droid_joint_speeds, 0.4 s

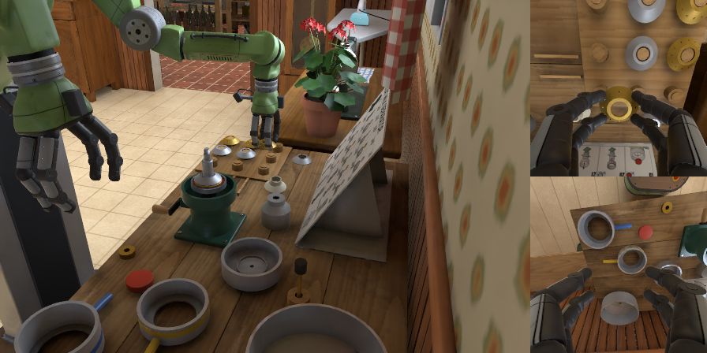R joints 12 24 -28 132 108 165 1, 475 -266 272, 18 1 -98, -6 100 0, 72, tips 18 -44 147, 18 44 147, -18 44 147, -18 -44 147. L joints 24 0 27 60 33 -105 -72, 461 369 81, 1 0 -100, -15 99 0, 33, tips 19 24 146, 18 -25 146, -18 -24 146, -18 26 147. Torso joints 845. Base. Camera 924 -623 574, -37 79 -48, 90 43 1

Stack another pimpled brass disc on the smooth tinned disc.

[0.00, 0.00, 0.00, 0.00, 0.00, 0.00, 0.00, 0.43, 0.000, 0.000, 0.000, 0.000, 0.000, 0.000, 0.000, 0.000, 0.000, 0.000, 0.000, 0.000, -0.48, -0.40, 0.43, 0.29, 0.24, -0.47, 0.73, 0.85, 0.000, 0.000, 0.000, 0.000, 0.000, 0.000, 0.000, 0.000, 0.000, 0.000, -0.003, -0.001, 0.000, 0.000, 0.000, 0.000]
